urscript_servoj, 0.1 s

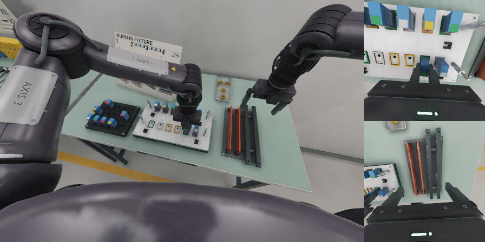R joints 136 48 -136 109 -72 24 152, 463 -276 201, 0 0 -100, -17 -99 0, 110. L joints 104 11 -114 99 -66 10 168, 429 3 76, 0 0 -100, -16 -99 0, 19. Torso joints 756. Base. Camera 124 3 604, 54 4 -84, 7 -100 0
servoj([2.3792, 0.8437, -2.3725, 1.9053, -1.2614, 0.4254, 2.6581]) # right
rq_move(0) # right
servoj([1.8078, 0.1880, -1.9984, 1.7259, -1.1578, 0.1709, 2.9297]) # left
rq_move(211) # left
set_torso([0.756])
set_base([0.000, 0.000, 0.0000])

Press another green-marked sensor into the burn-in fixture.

servoj([2.3786, 0.8423, -2.3724, 1.9027, -1.2615, 0.4268, 2.6569]) # right
servoj([1.7955, 0.1857, -2.0069, 1.7191, -1.1492, 0.1624, 2.9247]) # left
rq_move(255) # left
set_base([0.000, 0.000, -0.0001])
